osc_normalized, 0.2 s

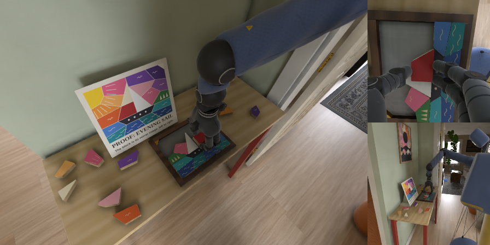R 626 18 56, 6 -9 -99, -93 -36 -2, 37, tips 0 -43 177, 15 16 178, -15 17 179. Base. Camera 308 216 629, 57 -21 -80, -26 -96 7

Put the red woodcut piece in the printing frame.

[0.017, -0.005, -0.001, 0.002, 0.007, 0.008, 0.71, 0.000, 0.000, 0.000, 0.000, 0.025, 0.011, 0.000, 0.000, 0.000, 0.000, 0.000, 0.000]
